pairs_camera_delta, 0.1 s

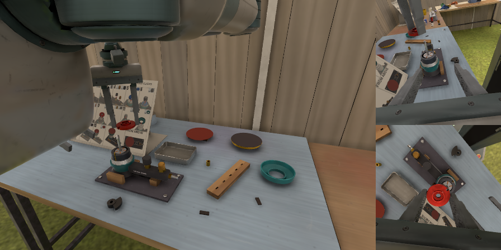R -189 -10 600, 2 91 42, -96 13 -23, 56. L -344 48 632, 85 50 -16, -39 39 -84, 78. Base. Camera 431, -2 -91 -42

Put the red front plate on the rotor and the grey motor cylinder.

R: position x=-23 y=+16 z=-5 rotation rx=+0.0 ry=-7.3 rz=-3.3 grip=-5 | L: position x=+0 y=+0 z=+0
